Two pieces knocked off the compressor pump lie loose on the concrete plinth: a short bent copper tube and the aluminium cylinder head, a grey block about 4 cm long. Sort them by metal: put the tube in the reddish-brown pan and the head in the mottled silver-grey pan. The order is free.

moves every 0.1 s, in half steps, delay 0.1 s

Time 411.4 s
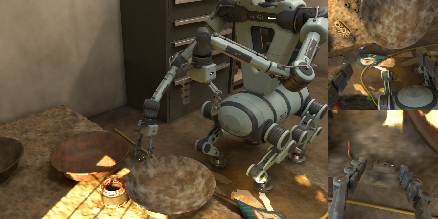C525 R472711568481597482431500573066e517626653 L529619497500600500432500573116e607592499

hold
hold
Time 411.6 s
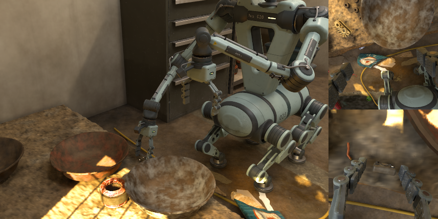C525 R472712568481597482431500573066e517627653 L529619497500600500432500573116e607592499

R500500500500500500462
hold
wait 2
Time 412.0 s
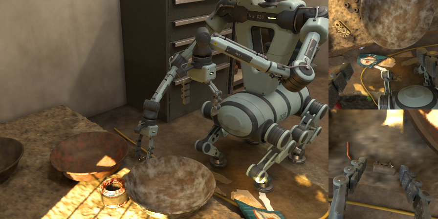C525 R472712568481597482431500573065e517627653 L529619497500600500432500573116e607592499

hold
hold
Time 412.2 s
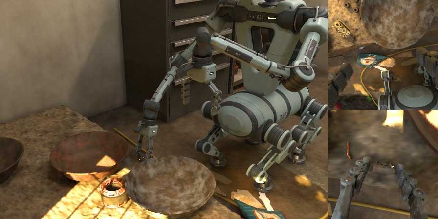C525 R472712568481597482431500573046e517627653 L529619497500600500432500573116e607592499

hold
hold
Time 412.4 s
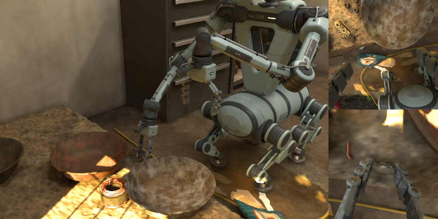C525 R472712568481597482431500573041e517627653 L529619497500600500432500573116e607592499

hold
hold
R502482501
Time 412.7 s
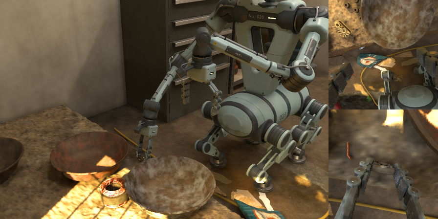C525 R472712568481597482431500573041e517627653 L529619497500600500432500573116e607592499

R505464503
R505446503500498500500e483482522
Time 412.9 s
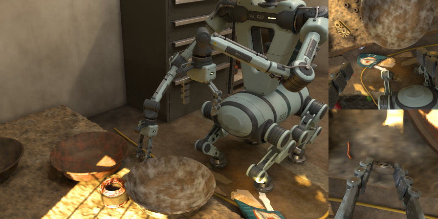C525 R472710568481597482431500573041e517626654 L529619497500600500432500573116e607592499

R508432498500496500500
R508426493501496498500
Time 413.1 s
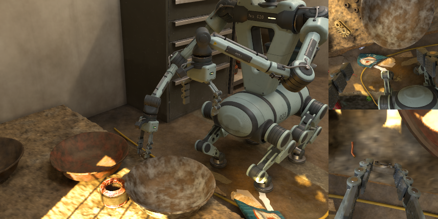C525 R473704568481596482431500572041e515625656 L529619497500600500432500573116e607592499

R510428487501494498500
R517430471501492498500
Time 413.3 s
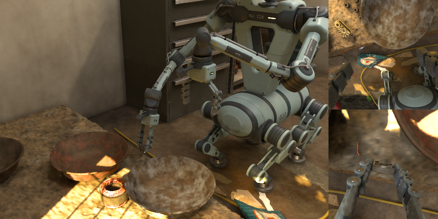C525 R474696568481596482430500571041e513622658 L529619497500600500432500573116e607592499

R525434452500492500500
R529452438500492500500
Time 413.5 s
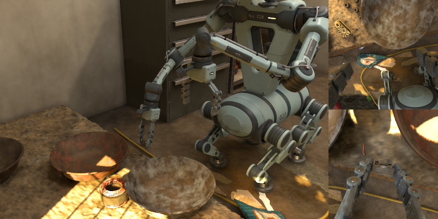C525 R476688565482597481428500569041e512621657 L529619497500600500432500573116e607592499

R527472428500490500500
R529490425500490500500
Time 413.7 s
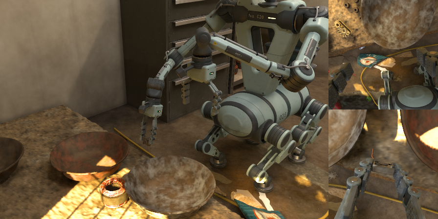C525 R479682558483597481426500567041e511621652 L529619497500600500432500573116e607592499

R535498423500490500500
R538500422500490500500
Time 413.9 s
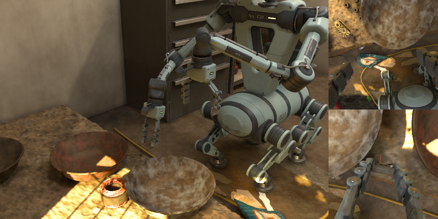C525 R482681549484597480423500564041e511621645 L529619497500600500432500573116e607592499

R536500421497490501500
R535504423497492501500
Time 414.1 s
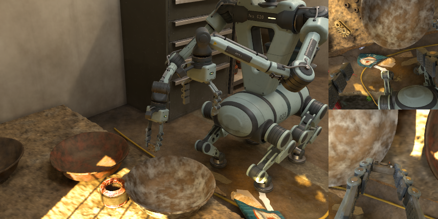C525 R486681541485597480421500561041e513621636 L529619497500600500432500573116e607592499

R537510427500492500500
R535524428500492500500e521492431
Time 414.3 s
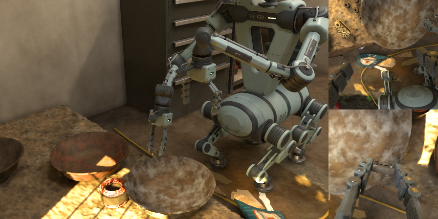C525 R490682532485597479419500558041e515622629 L529619497500600500432500573116e607591499

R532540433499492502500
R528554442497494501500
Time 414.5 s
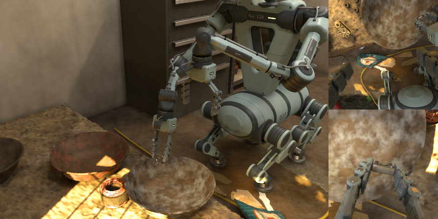C525 R494684524486597479417500555041e517621620 L529619497500600500432500573116e607592499

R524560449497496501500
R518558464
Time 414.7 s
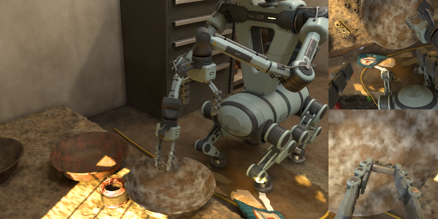C525 R497690517486597479415500553041e521620613 L529619497500600500432500573116e607592499

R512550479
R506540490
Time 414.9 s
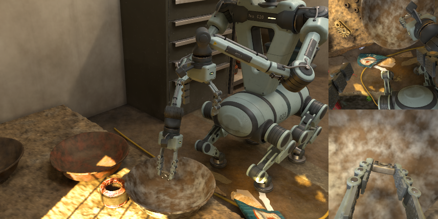C525 R500697512487597478415500553041e525620607 L529619497500600500432500573116e607592499

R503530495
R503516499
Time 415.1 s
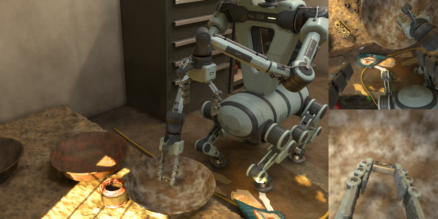C525 R500701511486597478415500553041e528620605 L529619497500600500432500573116e607592499

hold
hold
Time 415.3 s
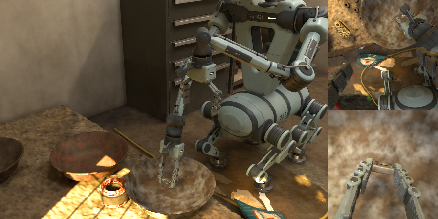C525 R501703511486597478415500553041e529620604 L529619497500600500432500573116e607592499

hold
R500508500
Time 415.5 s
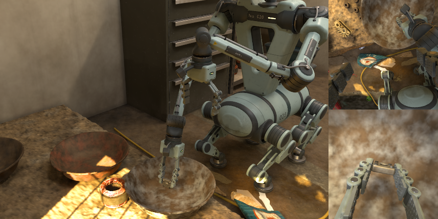C525 R501703511486596478415500553041e529620604 L529619497500600500432500573116e607592499

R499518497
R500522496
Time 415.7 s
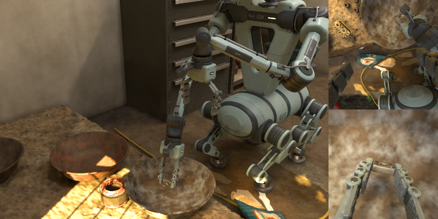C525 R501705511486597478415500553041e529620604 L529619497500600500432500573116e607592499

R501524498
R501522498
